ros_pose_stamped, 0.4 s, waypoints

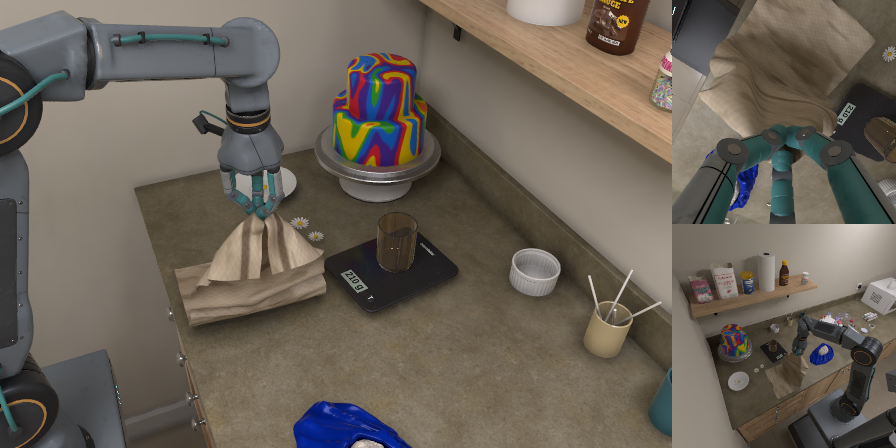R 450 145 266, 0 6 -100, 100 9 1, 0, tips 0 -4 148, 3 6 149, -11 4 147. Camera 253 -604 844, 32 71 -62, 92 -40 1
pose: {position: {x: 0.4501, y: 0.1454, z: 0.2655}, orientation: {x: -0.675, y: -0.737, z: -0.024, w: 0.021}}
gripper: {position: 0.0000}
thumb: {thumb_x: 0.0000, thumb_y: -0.0037, thumb_z: 0.1481}
index: {index_x: 0.0032, index_y: 0.0055, index_z: 0.1487}
middle: {middle_x: -0.0112, middle_y: 0.0044, middle_z: 0.1469}

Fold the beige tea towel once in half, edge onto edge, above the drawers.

pose: {position: {x: 0.4506, y: 0.2156, z: 0.3312}, orientation: {x: -0.722, y: -0.691, z: -0.029, w: 0.024}}
gripper: {position: 0.0403}
thumb: {thumb_x: 0.0000, thumb_y: 0.0253, thumb_z: 0.1276}
index: {index_x: -0.0300, index_y: -0.0174, index_z: 0.1160}
middle: {middle_x: 0.0212, middle_y: -0.0122, middle_z: 0.1205}
